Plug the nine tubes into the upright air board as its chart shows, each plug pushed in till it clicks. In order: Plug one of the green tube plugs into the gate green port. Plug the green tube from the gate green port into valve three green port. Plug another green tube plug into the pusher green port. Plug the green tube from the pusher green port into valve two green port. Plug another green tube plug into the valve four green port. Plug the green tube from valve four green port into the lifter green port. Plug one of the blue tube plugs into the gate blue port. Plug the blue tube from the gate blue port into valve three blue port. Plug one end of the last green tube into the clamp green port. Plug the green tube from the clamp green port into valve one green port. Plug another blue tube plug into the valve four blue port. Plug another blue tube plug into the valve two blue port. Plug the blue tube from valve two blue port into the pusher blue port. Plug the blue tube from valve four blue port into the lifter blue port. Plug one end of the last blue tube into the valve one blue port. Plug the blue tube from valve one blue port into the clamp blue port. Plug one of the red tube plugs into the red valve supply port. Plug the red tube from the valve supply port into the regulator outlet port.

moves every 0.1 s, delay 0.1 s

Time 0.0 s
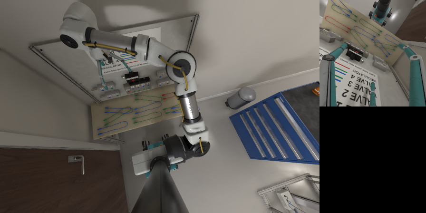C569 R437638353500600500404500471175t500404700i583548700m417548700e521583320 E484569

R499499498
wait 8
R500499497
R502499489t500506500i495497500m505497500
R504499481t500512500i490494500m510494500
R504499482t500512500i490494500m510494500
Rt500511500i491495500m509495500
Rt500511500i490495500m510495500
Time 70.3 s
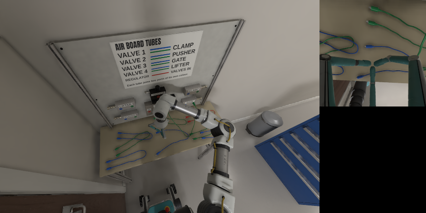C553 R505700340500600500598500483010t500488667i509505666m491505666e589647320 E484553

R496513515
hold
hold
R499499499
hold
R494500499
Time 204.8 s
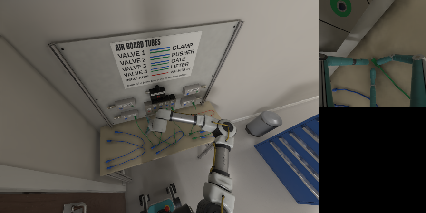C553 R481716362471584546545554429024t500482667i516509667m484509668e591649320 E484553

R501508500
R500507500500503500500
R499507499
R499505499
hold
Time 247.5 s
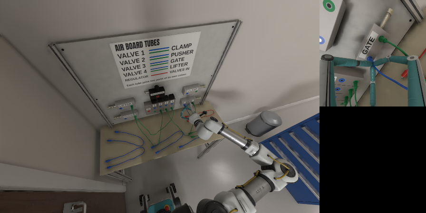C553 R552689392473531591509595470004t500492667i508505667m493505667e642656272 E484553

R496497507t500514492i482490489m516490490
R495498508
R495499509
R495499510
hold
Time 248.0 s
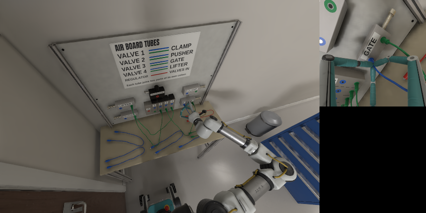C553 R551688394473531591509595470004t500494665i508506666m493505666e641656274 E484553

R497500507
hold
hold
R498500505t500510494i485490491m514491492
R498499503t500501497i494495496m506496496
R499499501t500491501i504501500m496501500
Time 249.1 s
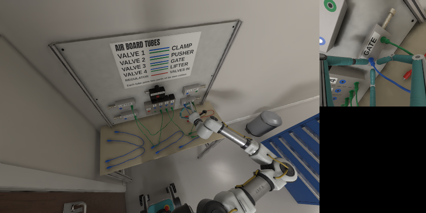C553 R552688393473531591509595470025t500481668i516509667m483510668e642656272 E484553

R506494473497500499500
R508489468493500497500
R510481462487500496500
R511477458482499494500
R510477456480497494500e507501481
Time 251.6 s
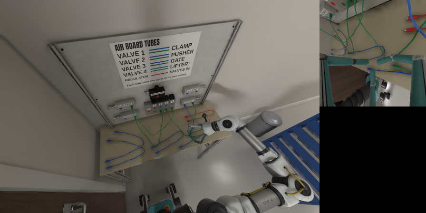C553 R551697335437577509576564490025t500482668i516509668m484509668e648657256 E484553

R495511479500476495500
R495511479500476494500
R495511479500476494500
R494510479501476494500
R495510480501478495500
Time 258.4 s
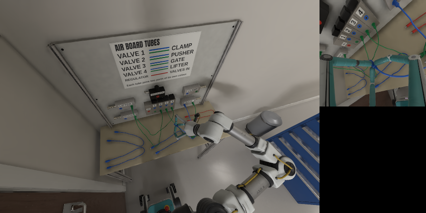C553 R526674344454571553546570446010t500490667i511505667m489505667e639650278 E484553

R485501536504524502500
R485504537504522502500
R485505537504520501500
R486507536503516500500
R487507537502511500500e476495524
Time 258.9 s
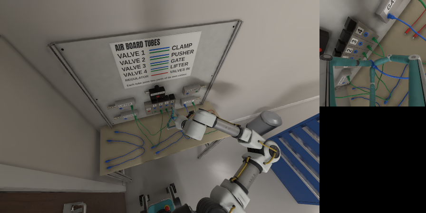C553 R522674359471567568526574438010t500490667i511505667m489505667e627645294 E484553

R488508536
R489507534501503500500
R492505524
hold
hold
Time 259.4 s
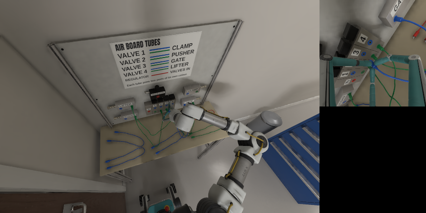C553 R518678374478567571519575436010t500490667i511505667m489505667e618644302 E484553

hold
hold
hold
R497498503500501500500
R496497507
R495497511500502500500
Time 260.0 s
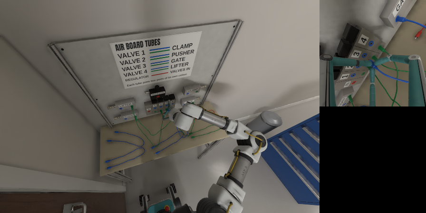C553 R517678375479566572519575437010t500490667i511505667m489505667e618644303 E484553

R495497512501502500500
R495497510m513499493
R496498507
R497498505
R498499504501500500500
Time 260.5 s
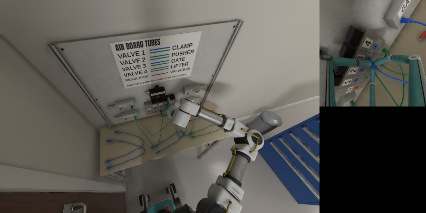C553 R516677380480566573517575436010t500490667i511505667m489505667e615644305 E484553

R498498503506500501500t500505496i490496495m509495495
R498498502511500503500i490495495
R498497501511500503500
R499498501t500501500m510495495
hold
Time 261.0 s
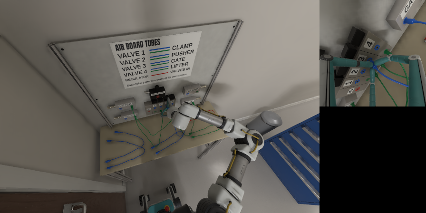C553 R515677382479559578516581443008t500494664i511505667m489505667e616646305 E484553

Ri489496494m511496494
Rm511497495
Ri489497494
R499499501503501501500i489497495
R499499501508501502500t500500501
R499499502513500503500m511497495
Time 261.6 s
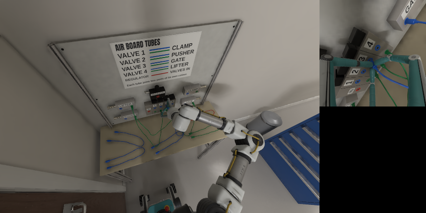C553 R515677382478556580515583445008t500494664i511505667m489505666e617646304 E484553

R498498502515500504500i489497494
R498498502516500504500
R498498502517500504500m511497494e509509493
R498498502515500503500
Rt500499500i488498495
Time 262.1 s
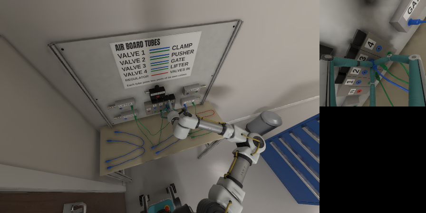C553 R515676383476539589510592462008t500493665i511505666m490506666e619650302 E484553

Rm511497495
hold
hold
hold
R499499500i494499498m506499498
Ri499500500m501500500
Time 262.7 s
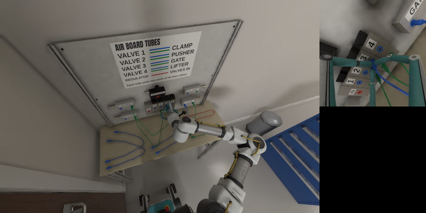C553 R515675383475531592509595470009t500492665i511505666m490506666e620650302 E484553

R500499499500499500500t500499500i501500500m499500500
R500500497t500498500i501501500m498501500
R501501494500498500500t500497500i502501500m498501500
R501503491t500497500i502502500m498502500
R502503489t500497500i503502500m498502500
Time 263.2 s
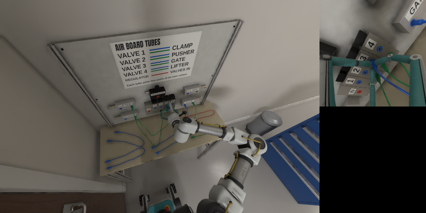C553 R515675383474531592509595470013t500490665i513506666m488506666e621651300 E484553

R502503489500499500500t500495501i501501501m499501501
Rt500495502i500501501m499501501
hold
Ri500501500
hold
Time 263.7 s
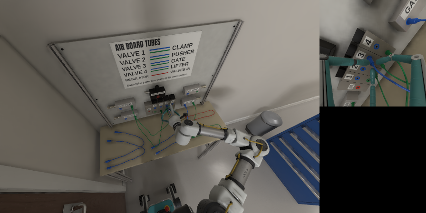C553 R516676380473531591509595470021t500483667i515508667m486508667e623651299 E484553

hold
R500498498t500505500i496498500m504498500
R500498498500499501500
Rt500505500i496498500
Rt500505500i496498500m504498500
R499499499500500500500i496498500m503498500
R499498500t500505500i496498500m503498500
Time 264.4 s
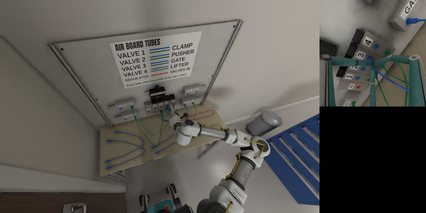C553 R516676379472531591509595470010t500490667i510506667m490506667e624652298 E484553

R499497501t500505500i496498500m504497500
R498496503t500502499i497498499m502498499
R498496505t500507495i490494494m509494494
R497497507t500512491i484490489m516490489
R497497508t500513491i482489488m518490488
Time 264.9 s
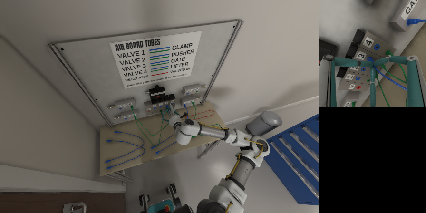C553 R516676380472531591509595470004t500494666i508505667m492505667e624651299 E484553

R496498509t500513492m518489489
R496498509
R496498510
hold
Rt500509496i483489490
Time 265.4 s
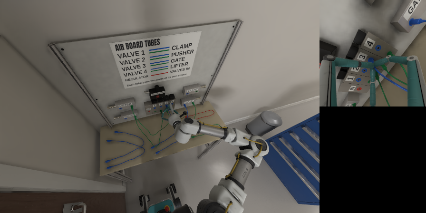C553 R515675382472531591509595470001t500498663i507505666m492505666e622652300 E484553

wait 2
R498498505t500508496i485490491m516491491
R499498503t500501500i492495496m509495496
R499498501t500493503i500499500m500499500
R500498498t500490504i503501501m497501501
R501498496t500490504i504502501m497502501
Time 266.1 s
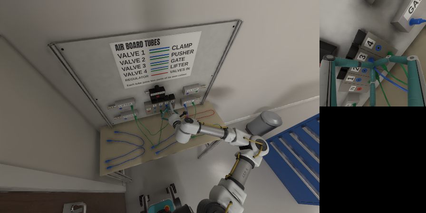C553 R515675382472531591509595470002t500496664i508504666m492504666e623652300 E484553

R501498493t500492504i504503502m497503502
R503498486t500499501i502501501
R504497480
R506494474497500499500i499500500m500500499
R508490469493500498500e511490487
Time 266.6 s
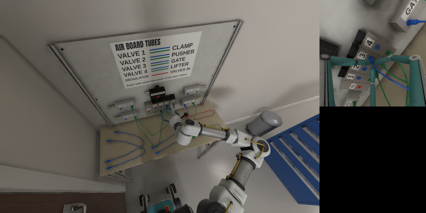C553 R516675378472531591509595470014t500487668i512506668m489507668e625652297 E484553

R510483464487500496500
R511479459483500495500
R513477456481500494500
R516479456481500494500
R524486461482501495500
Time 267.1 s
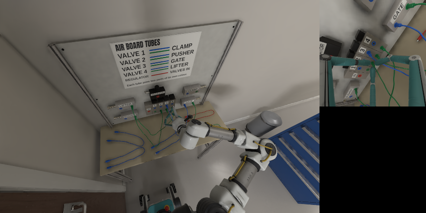C553 R521671364474547585513588455013t500487668i511507668m489507667e627646294 E484553

R533496470484502495500
R545507484484503496500
R554515496484503496500
R560520503484504496500
R561522506484504496500
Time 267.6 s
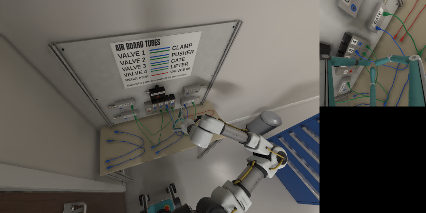C553 R536671353480567572517574435013t500487668i511506668m489507667e634646285 E484553

R561522507483505496500
R561522507483505496500
R562522507483505496500
R562523507484505496500
R562523507484505497500
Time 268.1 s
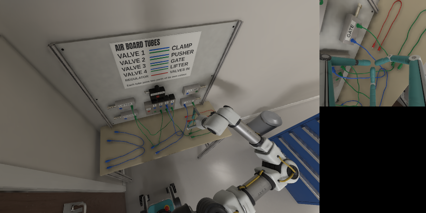C553 R562682356488583555516556419013t500487668i511506668m489507667e642652273 E484553

R562523507483505497500
R562522507483505497500
R562522507483505497500
R562522507483505498500
R563523507483505498500
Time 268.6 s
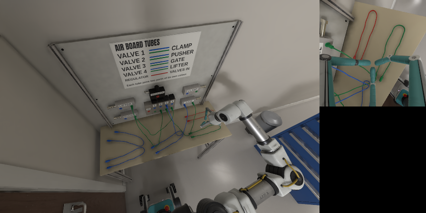C553 R588693358495594534512534407013t500487668i511506668m489507667e644654267 E484553

R563523507483505498500
R563523507483505498500
R563523507484505498500
R559522506484504498500
R542515504489503498500e493498516
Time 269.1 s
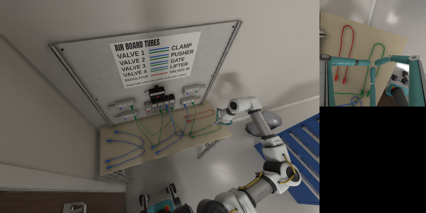C553 R615703360498599510506510401013t500487668i511506668m489507667e642654271 E484553

R522507501
hold
R501498498
hold
hold
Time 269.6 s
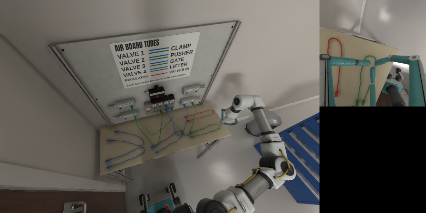C553 R625708361499600500504500400013t500487668i511506668m489507667e640654275 E484553

R498498496500493500500e500508502
R496498494500486500500
R495498492500480500500
R495497491500478500500
R496497489500477500500
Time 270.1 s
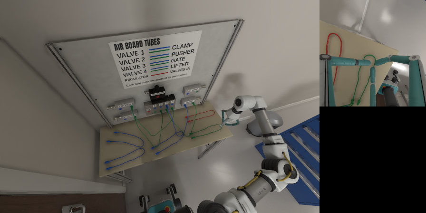C554 R625706357500600500516500401013t500487668i511506668m489507667e641654271 E484553

R495499489500477500500
R495499490500477500500
R495498491500478500500
R497498493500484500500
hold
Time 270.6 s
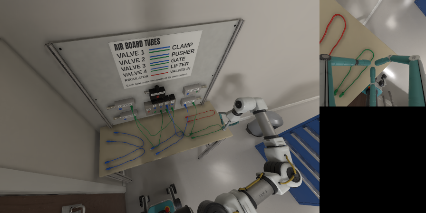C553 R624706354500600500547500411013t500487668i511506668m489507667e643654269 E484553

hold
hold
hold
R499510498t500501499
R498521498501500499500i499499500m501499501
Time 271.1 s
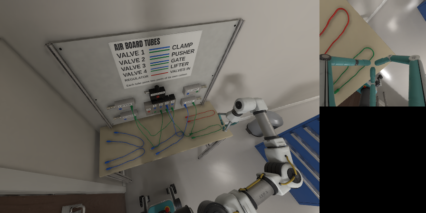C553 R624706353500600500553500415013t500487668i511506668m489507667e643654268 E484553

R498528498t500501500
R498528499m501499500
R499524499
R499520498
R500515498
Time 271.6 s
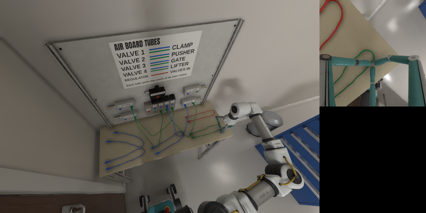C553 R623717353501600500553500415010t500488668i510506668m490506667e644655266 E484553

R499511499
R499506499
R500502499
R507499498
R516498496
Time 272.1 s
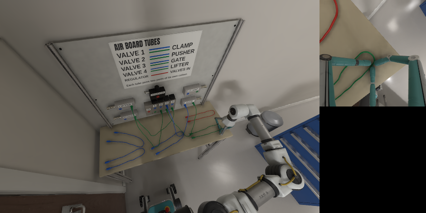C553 R623721353501600501553500415010t500488668i510506668m490506667e644656266 E484553

R524498495
R529498494
R531499494
R531499494
R522498495
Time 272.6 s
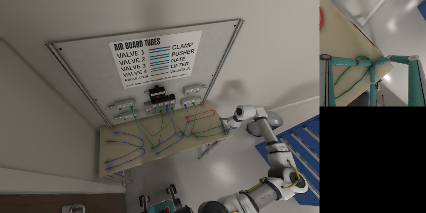C553 R634721352500600501553500415010t500488668i510506668m490506667e645655263 E484553

R512498497
hold
hold
hold
hold
R498487499t500499500i501501500m499501500
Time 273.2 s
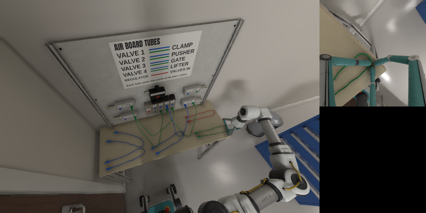C553 R639721351501600501553500415010t500488668i510506668m490506667e646655261 E484553

R497477498500499500500
R493470498501496501500
R489470497502492502500
R484474497504487503500
R479477496505483504500
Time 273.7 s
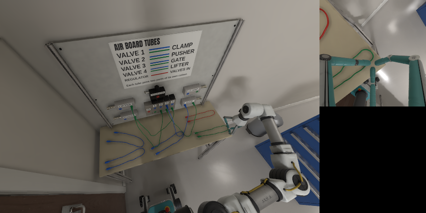C553 R636712351499600502558502418013t500487668i511506668m489506667e646655261 E484553

R476480496506481505500
R474482496506479506500
R473485496505478506500
R473487496505478507500
R473491496505478507500
